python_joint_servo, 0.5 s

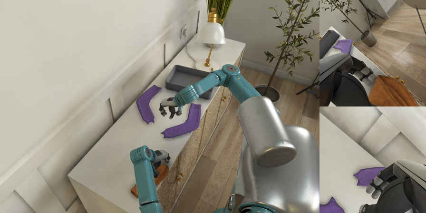R joints 103 56 -82 120 -123 90 -101, 546 -256 108, 0 0 -100, 96 -29 0, 23, tips 15 28 125, 21 66 125, 4 66 125. L joints 83 17 -68 82 96 -80 -53, 497 -6 25, 1 2 -100, 38 92 2, 55, tips 15 -12 124, 21 -82 125, 4 -83 125. Torso joints 193. Base. Camera 296 571 1063, 23 -66 -72, -94 -33 0
right.servo_j([1.801, 0.985, -1.439, 2.095, -2.144, 1.562, -1.762])
right.gripper.move(0.023)
right.move_thumb(0.015, 0.028, 0.125)
right.move_index(0.021, 0.066, 0.125)
right.move_middle(0.004, 0.066, 0.125)
left.servo_j([1.445, 0.293, -1.179, 1.430, 1.679, -1.404, -0.923])
left.gripper.move(0.055)
left.move_thumb(0.015, -0.012, 0.124)
left.move_index(0.021, -0.082, 0.125)
left.move_middle(0.004, -0.083, 0.125)
torso.move(0.193)
base.move(0.000, 0.000, 0.000)

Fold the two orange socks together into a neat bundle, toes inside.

right.servo_j([1.801, 0.984, -1.439, 2.093, -2.144, 1.562, -1.763])
right.gripper.move(0.024)
right.move_thumb(0.015, 0.027, 0.125)
right.move_index(0.021, 0.066, 0.126)
left.servo_j([1.429, 0.293, -1.184, 1.424, 1.668, -1.393, -0.935])
left.gripper.move(0.049)
left.move_thumb(0.015, -0.017, 0.124)
left.move_index(0.021, -0.077, 0.125)
left.move_middle(0.004, -0.077, 0.125)
